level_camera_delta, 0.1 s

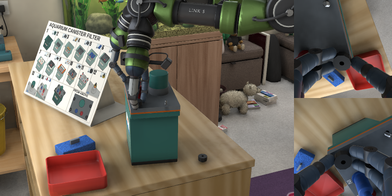R -56 465 1218, 11 99 -8, 97 -13 -22, 22, tips 0 -20 145, 12 18 145, -12 20 147. L -33 465 1041, -3 99 12, -22 12 -97, 21, tips 0 20 144, 12 -18 146, -12 -18 146. Base. Camera 672, -1 40 92, 100 2 0

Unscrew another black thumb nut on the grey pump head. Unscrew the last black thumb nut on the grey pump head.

R498496501500564502511t500493500i500507501m500504500 L500502500500564499513t500507501i500493501m500493500 B500500500
